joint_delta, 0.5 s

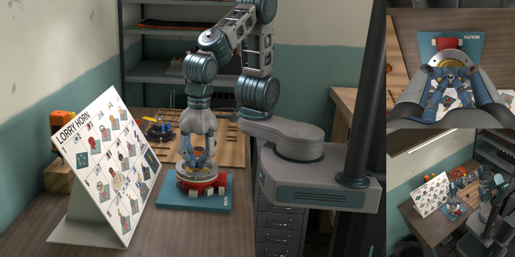R joints 35 -92 2 124 0 53 11, 359 156 101, 0 0 -100, 70 71 0, 16, tips 0 -18 158, 18 0 158, 0 18 158, -18 0 158. Torso joints 581. Base. Camera 260 1147 582, 11 -93 -36, -99 -12 2

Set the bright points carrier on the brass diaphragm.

R499500513510500478500485t500508497i490500496m500490495r510500495 B500500500
